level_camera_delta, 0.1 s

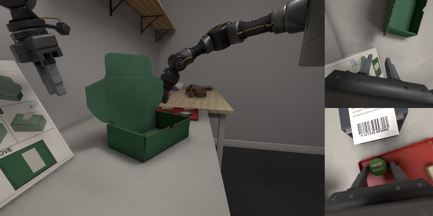R -52 231 918, -44 89 10, 27 2 96, 63. L -259 56 434, 19 96 19, 79 -3 -62, 36. Base. Camera 1052, 0 22 97, 100 -1 0

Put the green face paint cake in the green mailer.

R500501500500500500500 L500500500 B500500500
